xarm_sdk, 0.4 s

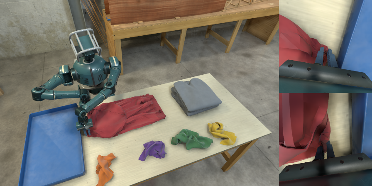R 337 -92 824, 0 0 -100, -1 -100 0, 9. L 559 -129 828, 21 1 -98, 0 -100 -1, 14. Base. Camera 1339 14 1938, -67 23 -70, 32 95 0
right.set_servo_cartesian([337.0, -91.7, 823.5, 180.0, 0.0, -0.5])
right.set_gripper_position(66)
left.set_servo_cartesian([559.4, -129.0, 828.1, -179.6, -12.0, -0.3])
left.set_gripper_position(105)
base.move(0.0, 0.0, 0.0)

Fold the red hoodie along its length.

right.set_servo_cartesian([337.1, -92.0, 822.1, 180.0, 0.1, -0.5])
right.set_gripper_position(33)
left.set_servo_cartesian([559.1, -130.1, 824.1, -180.0, -11.8, -0.3])
left.set_gripper_position(50)
